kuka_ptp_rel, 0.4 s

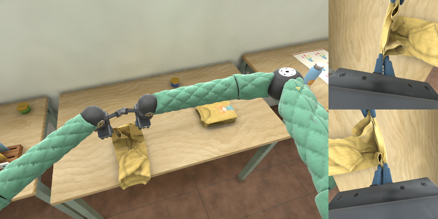R joints 87 25 -101 103 -114 61 -8, 784 86 963, 32 24 -92, 94 0 33, 3. L joints 63 52 -71 111 61 -76 -33, 783 220 961, 33 -14 -93, -94 -1 -33, 4. Torso joints 755. Base. Camera 219 112 1725, 62 -18 -77, -27 -96 0

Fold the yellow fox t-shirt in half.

R: PTP_REL {A1 -0.01, A2 1.48, A3 -1.88, A4 9.07, A5 -12.12, A6 2.16, A7 10.28}
R: GRIP(0.0)
L: PTP_REL {A1 -2.75, A2 4.23, A3 -0.52, A4 9.62, A5 -9.03, A6 2.02, A7 6.51}
L: GRIP(3.8)
SET_torso({t1 -1.6})
